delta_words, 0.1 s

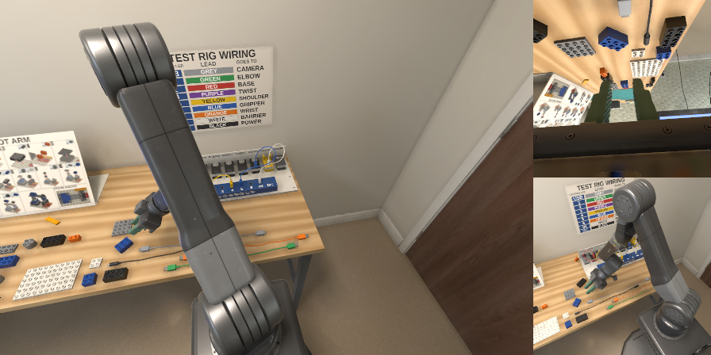R -416 629 426, -75 65 -11, 15 0 -99, 25. Base. Head -12 44. Camera 755, 0 70 72, 100 0 0

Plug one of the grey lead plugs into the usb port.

R left 9 down 48 near 10 tipleft 2 B500500500 E501499
